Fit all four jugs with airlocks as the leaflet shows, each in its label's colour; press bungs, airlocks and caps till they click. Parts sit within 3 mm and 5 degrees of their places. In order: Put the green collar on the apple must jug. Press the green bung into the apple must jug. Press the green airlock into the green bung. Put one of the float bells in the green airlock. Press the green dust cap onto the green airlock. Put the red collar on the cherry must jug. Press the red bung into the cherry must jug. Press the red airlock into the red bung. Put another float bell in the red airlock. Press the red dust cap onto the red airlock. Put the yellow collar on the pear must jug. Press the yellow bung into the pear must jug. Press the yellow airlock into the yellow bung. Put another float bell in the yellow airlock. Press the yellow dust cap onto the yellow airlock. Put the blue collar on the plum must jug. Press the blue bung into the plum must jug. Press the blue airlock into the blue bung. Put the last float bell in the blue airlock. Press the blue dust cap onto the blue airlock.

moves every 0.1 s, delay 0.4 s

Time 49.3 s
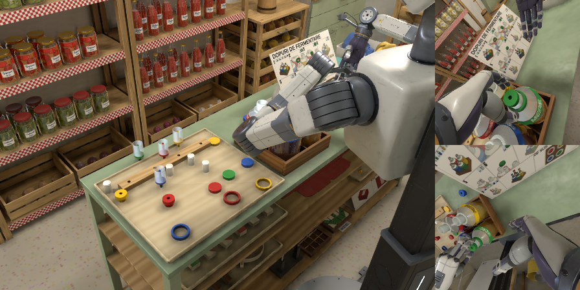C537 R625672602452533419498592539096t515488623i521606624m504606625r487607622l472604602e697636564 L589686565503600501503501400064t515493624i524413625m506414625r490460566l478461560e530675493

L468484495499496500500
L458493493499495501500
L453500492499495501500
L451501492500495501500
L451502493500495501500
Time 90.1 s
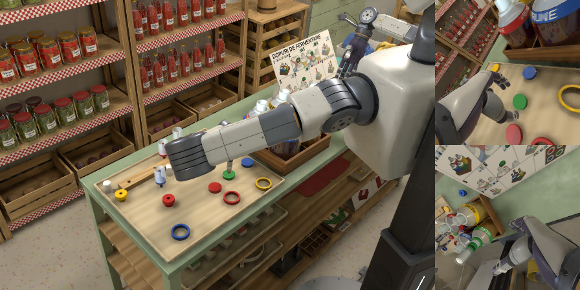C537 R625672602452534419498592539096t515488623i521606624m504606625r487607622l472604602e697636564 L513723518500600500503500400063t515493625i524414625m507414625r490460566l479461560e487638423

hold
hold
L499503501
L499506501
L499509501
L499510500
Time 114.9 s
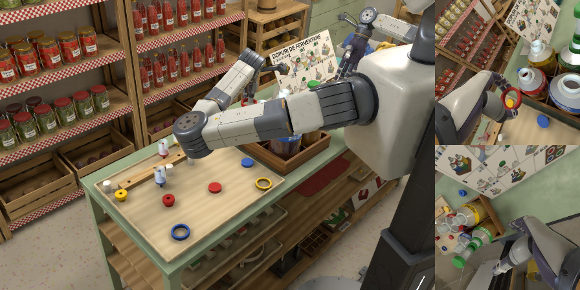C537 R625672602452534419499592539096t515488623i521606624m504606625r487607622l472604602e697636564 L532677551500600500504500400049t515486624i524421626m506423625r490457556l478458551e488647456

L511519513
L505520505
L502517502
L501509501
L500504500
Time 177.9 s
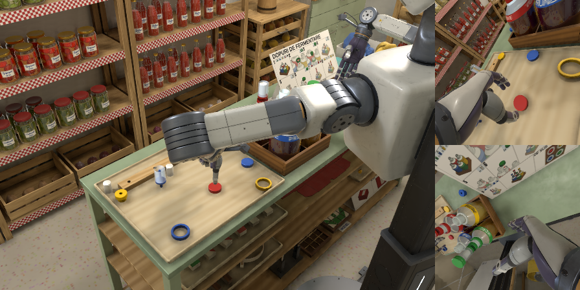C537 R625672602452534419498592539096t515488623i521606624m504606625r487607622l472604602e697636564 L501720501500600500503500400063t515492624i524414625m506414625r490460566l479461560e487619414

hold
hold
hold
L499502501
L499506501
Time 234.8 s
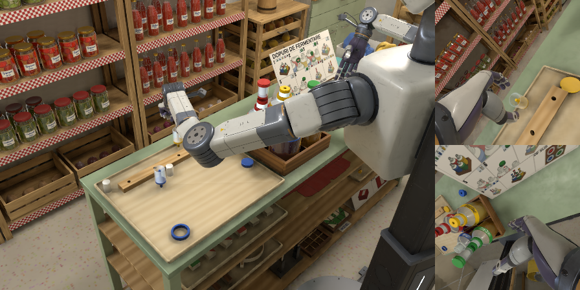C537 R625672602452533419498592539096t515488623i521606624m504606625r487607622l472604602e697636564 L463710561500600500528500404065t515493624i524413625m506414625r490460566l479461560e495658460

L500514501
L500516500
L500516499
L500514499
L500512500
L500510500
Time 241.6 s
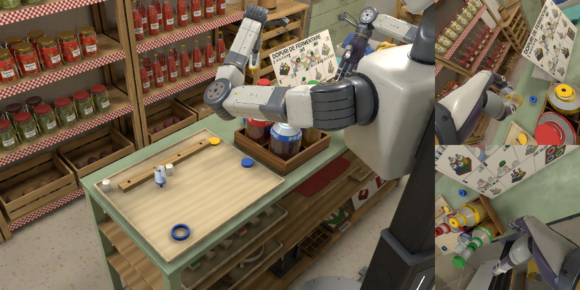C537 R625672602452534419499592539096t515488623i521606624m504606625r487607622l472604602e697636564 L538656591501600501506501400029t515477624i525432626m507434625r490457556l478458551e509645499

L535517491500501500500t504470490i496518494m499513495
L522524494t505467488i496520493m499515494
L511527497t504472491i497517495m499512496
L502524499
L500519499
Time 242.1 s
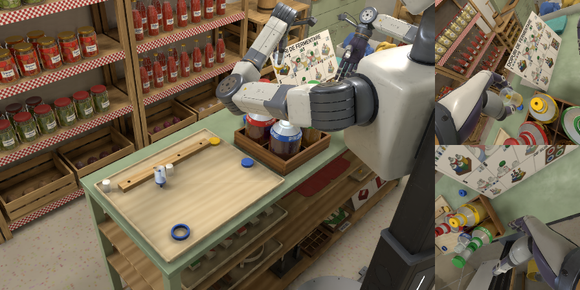C537 R625672602452533419498592539096t515488623i521606624m504606625r487607622l472604602e697636564 L561657591502600501504501400029t515477624i525432626m507434625r490457556l478458551e517647506

L500511499
hold
hold
hold
L500500500
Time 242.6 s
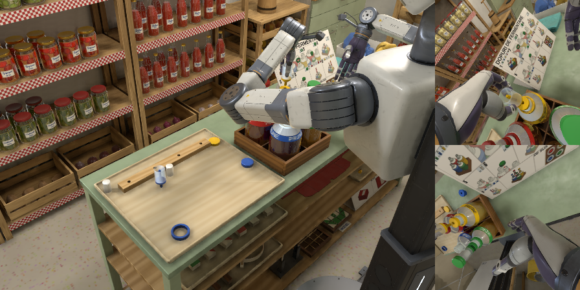C537 R625672602452533419498592539096t515488623i521606624m504606625r487607622l472604602e697636564 L567668589502600501503501400029t516477624i524432626m506435625r490457556l478458551e519653504

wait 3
L500501500
hold
L499501500t502472491
L499502500
L499503499
L500503499
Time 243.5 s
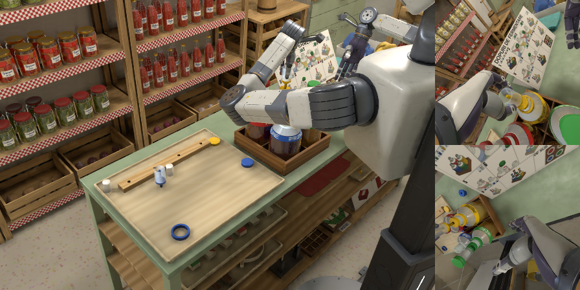C537 R625672602452533419498592539096t515488623i521606624m504606625r487607622l472604602e697636564 L568670589502600501503501400029t516477624i524432626m506435625r490457556l478458551e519654503

L501502500
L501502500
L501502500
L500503500
L500504500
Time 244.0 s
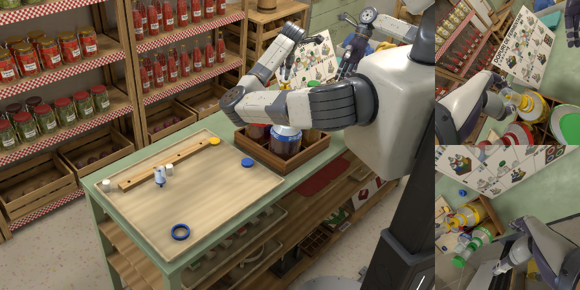C537 R625672602452533419498592539096t515488623i521606624m504606625r487607622l472604602e697636564 L567671588502600501503501400029t515477624i524432626m506435625r490457556l478458551e519655503

L500504500
L500503500
L500502500
hold
hold
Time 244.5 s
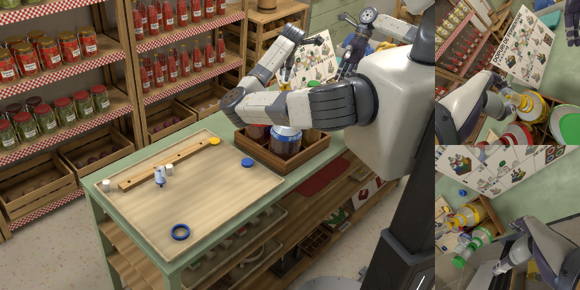C537 R625672602452533419498592539096t515488623i521606624m504606625r487607622l472604602e697636564 L567672589502600501503501400029t515477624i524432626m505435625r490457556l478458551e519655503

hold
L500501500
L500502500
L500502500
L500502500
L500502500
L500503499
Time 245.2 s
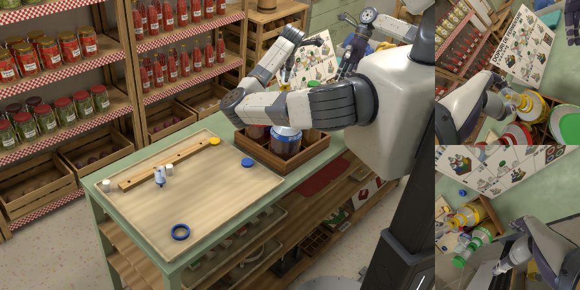C537 R625672602452533419498592539096t515488623i521606624m504606625r487607622l472604602e697636564 L567673589502600501503501400029t515477624i524432626m505435625r490457556l478458551e519656502

L500503500
L500503500
L500503500
L500502500
L500504500
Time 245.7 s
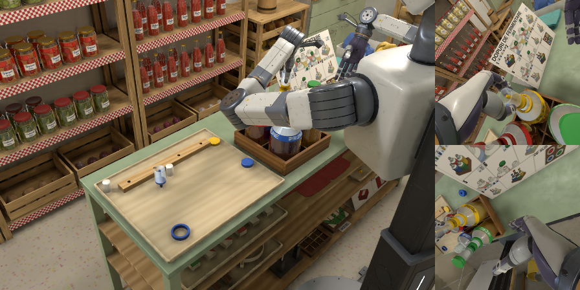C537 R625672602452533419498592539096t515488623i521606624m504606625r487607622l472604602e697636564 L567674589502600501503501400029t515477624i524432626m505435625r490457556l478458551e519656502

Lt503469489i497520493m500513494
L500505500t503465487i496522492m500515493
Lt504462485i496523492m500517493
L499506499m500516493
hold
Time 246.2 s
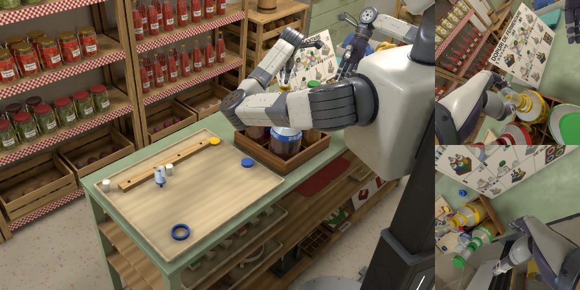C537 R625672602452533419498592539096t515488623i521606624m504606625r487607622l472604602e697636564 L567675589502600502503502400028t515477624i525432626m505435625r490457556l478458551e519657502

L499507500
L499508500
L499509499
L499510499e498501498
hold
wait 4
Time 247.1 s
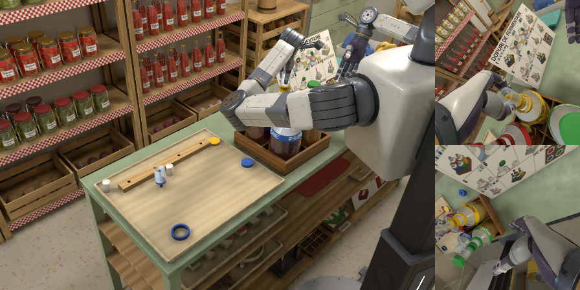C537 R625672602452534419498592539096t515488623i521606624m504606625r487607622l472604602e697636564 L567675589502600503503502400028t514476624i524432626m506435625r490457556l478458551e519657501

L499509500
L499508500
L499506500
L499504500
L499503500
L499501500
L500500500
hold
L500499500t503466487i497522492m500515494
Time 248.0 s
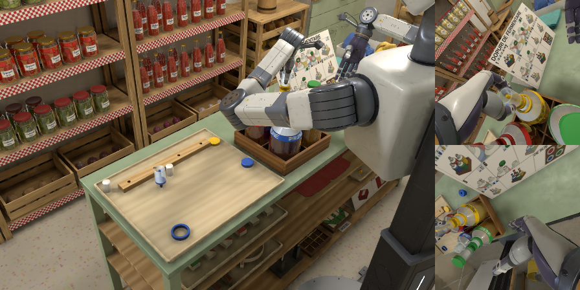C537 R625672602452533419498592539096t515488623i521606624m504606625r487607622l472604602e697636564 L567675589502600502503502400028t514476624i524432626m506435625r490457556l478458551e519656502

Lt502473492i497518494m501511496r500499499
L500498500
hold
L499498499t502471490i498519494m500512495
Lt503467488i498521493m499514494
Lt504463486i497523492m499516493
Lt504462485m499517493
hold
hold
L500500499
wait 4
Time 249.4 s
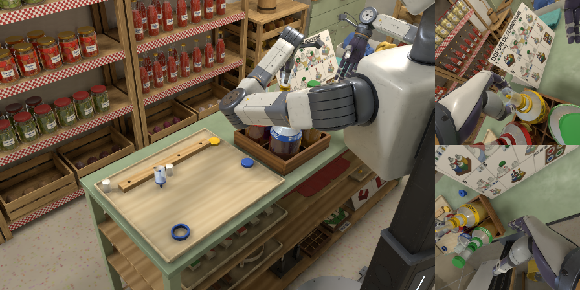C537 R625672602452533419498592539096t515488623i521606624m504606625r487607622l472604602e697636564 L567675589502600501503501400028t514476624i523432626m507434625r490457556l478458551e519656502

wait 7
Lt503469489i498519493m499514494
Lt501488497i499508498m500505498
Lt500501500i500499500m500499500
Lt500503500i499497500m500497500
Lt500505500i499495500m500495500
L500500500t500512500i499487500m500485500r500501502l500501501
Lt501510500i500487499m500484499r500502506l501502505
Lt501506500i500494499m500491499r500502504l500501504
Lt501500500i501500500m500499500r500502507l500501503
Ll501502503
Li500502500r500501505l501502503
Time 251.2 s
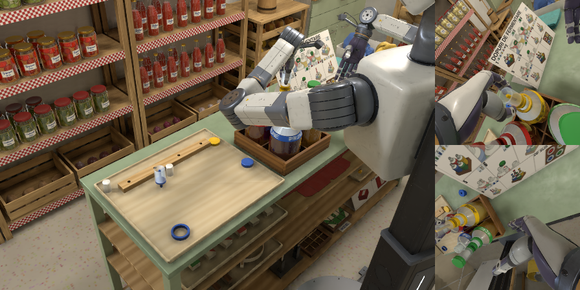C537 R625672602452533419498592539096t515488623i521606624m504606625r487607622l472604602e697636564 L567675588502600501503501400041t514482624i523425626m506427626r490457556l478459551e519656502

Li500501500m500501500r500500502
Lr500500502
Lr500500501l500499501
hold
hold
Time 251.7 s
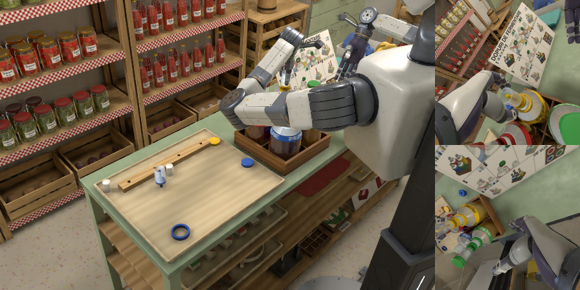C537 R625672602452533419498592539096t515488623i521606624m504606625r487607622l472604602e697636564 L567675588502600501503501400053t515487624i524420625m506419626r490460565l479462558e519656502

L500493500l500500501
L499484500
L499475501
L499470501
L496466498500499500500
L491465495
L480474488500498501500
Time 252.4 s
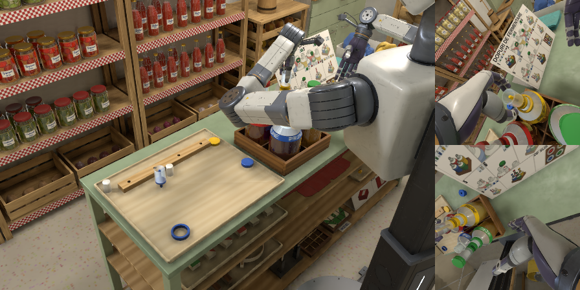C537 R625672602452533419498592539096t515488623i521606624m504606625r487607622l472604602e697636564 L567671589502600501503501400053t515487624i524420625m506420625r490460566l479461559e519655503

L470485482499497501500
L461493478499496501500
L459497477499497501500
L458499477499496501500
L459501477499496501500e475499470
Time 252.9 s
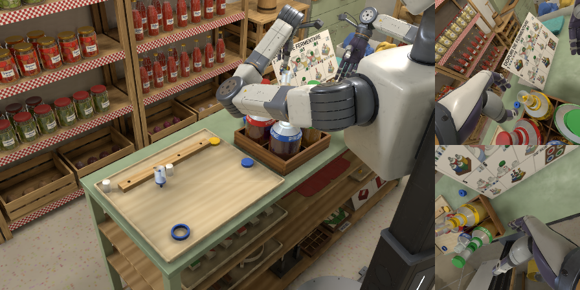C537 R625672602452533419498592539096t515488623i521606624m504606625r487607622l472604602e697636564 L562656586501600502505502400053t515487624i524420625m506420625r490460566l479461559e517648505

L460501476499495501500
L459503474499495500500
L459506474500494500500
L460510475500493500500
L461511475500492500500
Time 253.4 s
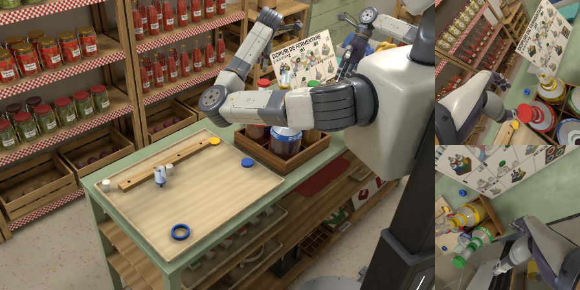C537 R625672602452533419498592539096t515488623i521606624m504606625r487607622l472604602e697636564 L541655575500600501512501401053t515487624i524420625m506420625r490460566l479461559e504648492

L461512476499492500500
L460512475499492500500
L461512474500492500500
L460512474500491500500
L460513475500491500500
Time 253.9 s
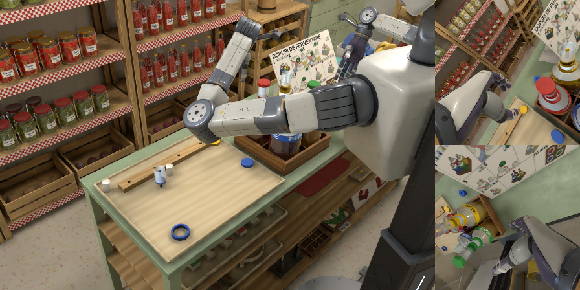C537 R625672602452533419498592539096t515488623i521606624m504606625r487607622l472604602e697637564 L520659562500600501524501403053t515487624i524420625m506420625r490460566l479461559e494649474

L460513475500492500500e492489461
L460512475500492500500
L459511474500492500500
L460511474500492500500
L459512474500491501500
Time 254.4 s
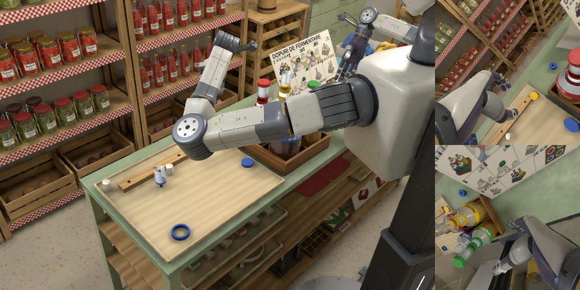C537 R625672602452533419498592539096t515488623i521606624m504606625r487607622l472604602e697637564 L500665550500600500538500407053t515487624i524420625m506420625r490460566l479461559e488648455

L460514476500491501500
L459515477500490500500
L460516478500490500500
L461517479500490500500
L462519478500490500500
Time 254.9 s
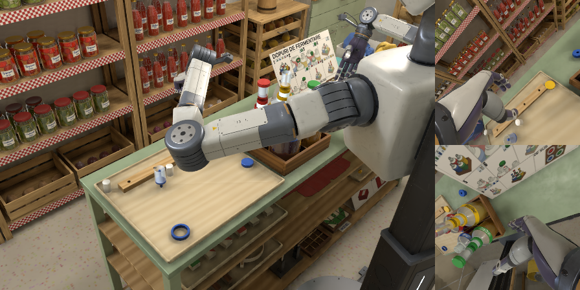C537 R625672602452533419498592539096t515488623i521606624m504606625r487607622l472604602e697637564 L479671537499600500551500414053t515487624i524420625m506420625r490460566l479461559e486641436

L462519479500490500500
L461519479500490501500
L461519479500490501500
L461517478500490500500
L462516477500490500500
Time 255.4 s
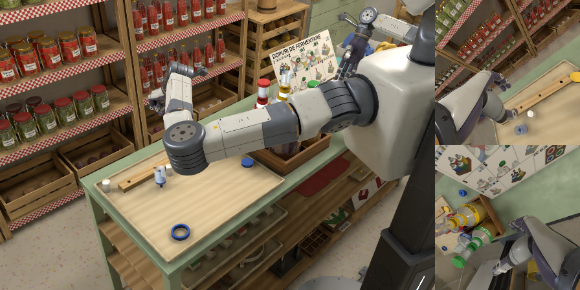C537 R625672602452533419498592539096t515488623i521606624m504606625r487607622l472604602e697637564 L459680527500600500565500424053t515487624i524420625m506420625r490460566l479461559e486634426

L461516477500489500500
L461517477500489500500
L462518477500490501500
L461519476499490501500
L462521476499491500500
